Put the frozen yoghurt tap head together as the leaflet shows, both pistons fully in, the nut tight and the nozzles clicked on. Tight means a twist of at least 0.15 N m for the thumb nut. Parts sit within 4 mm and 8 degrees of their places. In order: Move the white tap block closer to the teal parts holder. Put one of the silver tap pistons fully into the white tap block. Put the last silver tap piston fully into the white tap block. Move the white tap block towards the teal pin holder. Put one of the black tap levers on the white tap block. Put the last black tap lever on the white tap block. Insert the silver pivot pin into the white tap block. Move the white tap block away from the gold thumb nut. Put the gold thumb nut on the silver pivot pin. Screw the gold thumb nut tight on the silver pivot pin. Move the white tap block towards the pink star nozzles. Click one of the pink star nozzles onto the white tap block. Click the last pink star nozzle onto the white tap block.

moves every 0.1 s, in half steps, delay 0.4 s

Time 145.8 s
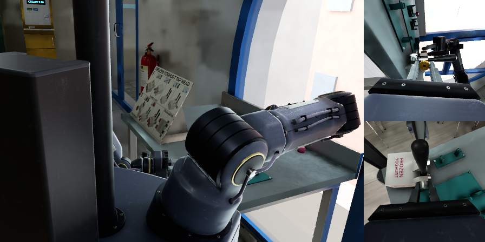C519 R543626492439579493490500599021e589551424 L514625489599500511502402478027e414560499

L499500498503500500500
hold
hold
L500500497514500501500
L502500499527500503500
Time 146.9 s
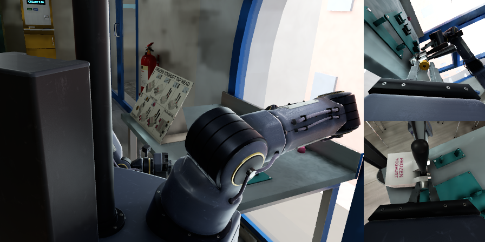C519 R543626492439579493490500599021e589551424 L514625489599500511506418443027e415560499

hold
hold
hold
hold
hold
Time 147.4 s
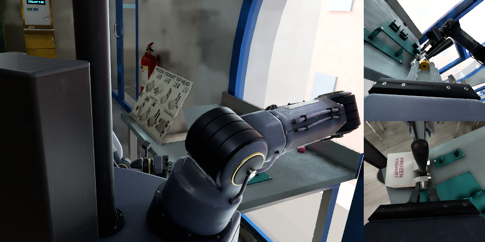C519 R543626492439579493490500599021e589551424 L514625489599500511507427432027e415560499

hold
L499498498508500501500
L499498498517500501500
L499498498520500501500
L499500498518500503500
L499500498518500503500
L499500498518500503500
L499498498511500501500
hold
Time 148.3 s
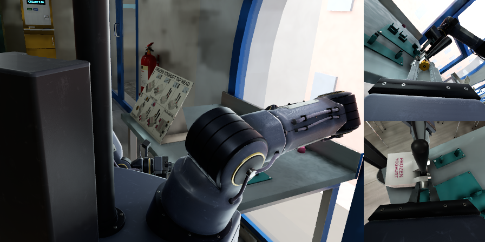C519 R543626492439579493490500599021e589551424 L514625489599500511508436424027e415560499

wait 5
L497498500500500500514
L497498500500500500508
hold
hold
hold
hold
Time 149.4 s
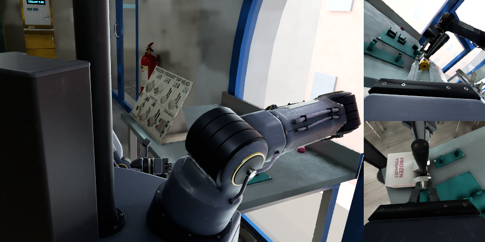C519 R543626492439579493490500599021e589551424 L514625489599500511509442419027e415559499

L502500499480500499500
L502500499444500493500
L502498499417500490500
L499498498409500489500
L500498497409500489500
